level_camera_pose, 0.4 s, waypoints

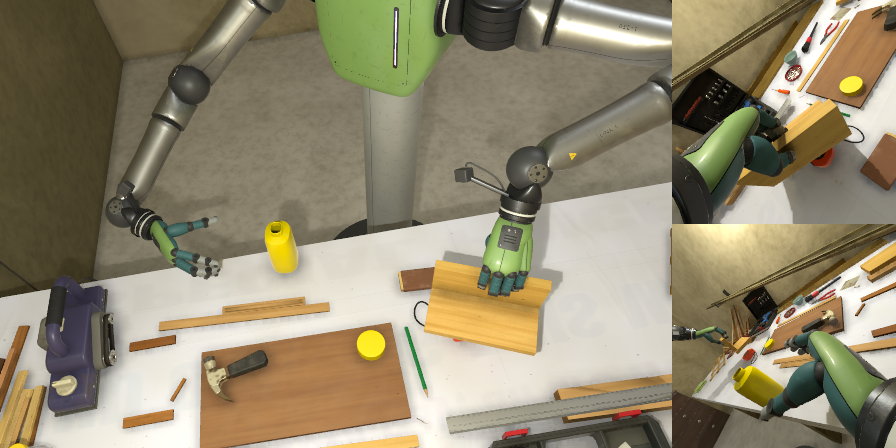R -332 894 593, 97 21 14, 14 0 -99, 96, tips 15 -13 123, 21 105 124, 4 106 125, -12 107 122, -28 104 102. L 220 844 454, 0 100 -2, 34 2 94, 11, tips 17 -33 124, 22 -60 126, 4 -59 125, -12 -59 121, -26 -59 109. Camera 1019, -6 82 57, 100 7 0
R417724398597521514514500401096t500500500i500500500m500500500r500500500l500500500 L555711363500600498534502594011t500500500i500500500m500500500r500500500l500500500

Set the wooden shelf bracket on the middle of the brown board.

Rt500499500m500499500r500500499l501499500 L538711358501600497527503596000t499463481i497526488m501512493r499502499l499501500
